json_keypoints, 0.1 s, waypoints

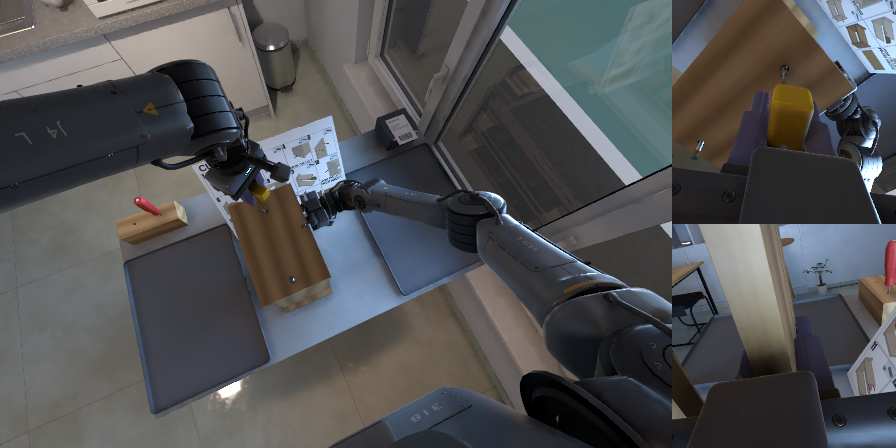R 505 11 221, 0 100 0, 100 0 0, 20. L 506 30 434, 0 0 -100, 59 -80 0, 26. Base. Camera 209 -21 962, 30 -13 -94, -40 -92 0
{"right": {"points": [505.3, -108.9, 220.3, 484.9, 11.0, 220.6, 525.1, 11.1, 220.6]}, "left": {"points": [505.8, 30.7, 553.6, 519.2, 12.0, 433.6, 492.1, 48.6, 433.6]}, "base": [0.0, 0.0, 0.000]}

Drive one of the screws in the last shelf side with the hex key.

{"right": {"points": [505.9, -108.8, 220.6, 494.9, 11.1, 220.6, 515.0, 11.3, 220.7]}, "left": {"points": [504.5, 30.9, 547.8, 510.4, 22.3, 427.8, 498.9, 38.7, 427.7]}, "base": [0.6, 0.2, 0.000]}
